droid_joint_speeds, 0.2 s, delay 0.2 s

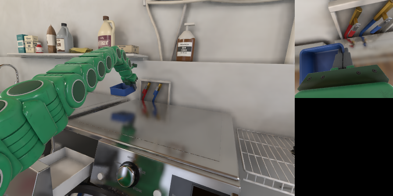R joints -11 23 -4 2 -10 21 -161, 1011 236 1110, 69 3 -72, 4 -100 0, 6. Camera 99 -320 1263, 88 43 -20, 45 -89 4

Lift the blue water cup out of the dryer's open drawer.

[0.00, 0.02, 0.00, -0.03, 0.00, 0.02, -0.01, 1.00]
